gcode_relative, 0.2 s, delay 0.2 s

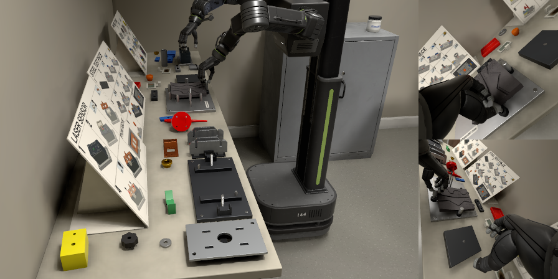R 522 -161 160, -5 7 -100, 81 58 0, 53, tips 12 7 104, 18 72 105, 3 72 105, -10 72 102, -24 74 92. L 476 94 71, 0 0 -100, -100 0 0, 8, tips 13 -28 104, 17 -50 105, 4 -47 105, -10 -43 102, -24 -44 92. Base. Camera 672 1728 644, -11 -88 -47, -99 13 0

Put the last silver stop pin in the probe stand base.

T1 G91 G1 X0.0 Y0.0 Z0.0 A0.0 B0.0 C0.0 S52.7
T2 G91 G1 X0.5 Y0.5 Z-2.7 A0.0 B0.0 C0.0 S0.0
